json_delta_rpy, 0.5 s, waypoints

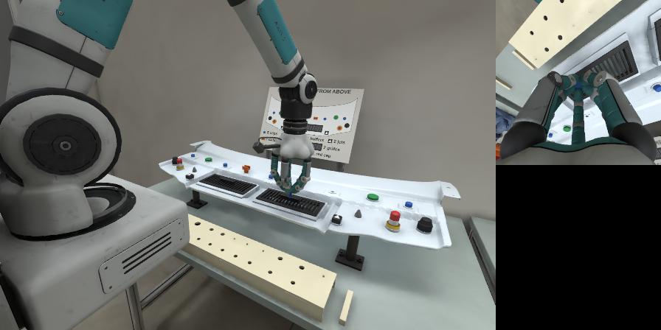R 495 -144 221, 0 0 -100, 100 0 0, 11, tips 0 -13 147, 12 -4 146, 8 11 147, -8 12 146, -13 -4 146. Base. Camera -66 -357 485, 80 50 -33, 53 -85 1

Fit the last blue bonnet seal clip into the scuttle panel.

{"arm": {"position": {"x": 160.6, "y": -81.1, "z": 1.5}, "rotation": {"roll": -0.4, "pitch": -0.5, "yaw": 0.0}, "grip": 0.00, "thumb": {"thumb_x": 0.0, "thumb_y": 11.8, "thumb_z": -6.8}, "index": {"index_x": -12.0, "index_y": 4.4, "index_z": -6.9}, "middle": {"middle_x": -11.0, "middle_y": -14.1, "middle_z": -9.9}, "ring": {"ring_x": 8.8, "ring_y": -13.0, "ring_z": -8.9}, "little": {"little_x": 13.8, "little_y": 4.7, "little_z": -8.8}}}
